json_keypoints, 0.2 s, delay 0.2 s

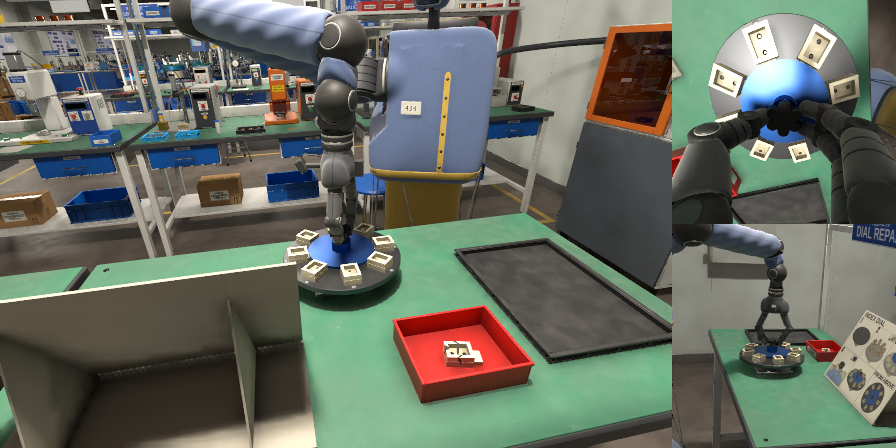R 709 -156 119, 0 0 -100, -100 -5 0, 36, tips 0 -29 176, 15 29 178, -15 29 178. Camera 1352 16 473, -86 -24 -46, -25 97 -4
{"arm": {"points": [708.8, -155.7, 238.8, 736.6, -154.2, 118.8, 681.2, -157.1, 118.8], "thumb": [0.0, -29.0, 175.9], "index": [15.2, 28.9, 177.5], "middle": [-15.2, 29.0, 177.7]}}

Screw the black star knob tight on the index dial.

{"arm": {"points": [708.8, -155.2, 237.3, 726.8, -164.4, 117.2, 690.6, -145.5, 117.3], "thumb": [0.0, -2.5, 166.2], "index": [15.2, 8.6, 171.5], "middle": [-15.2, 8.6, 171.0]}}
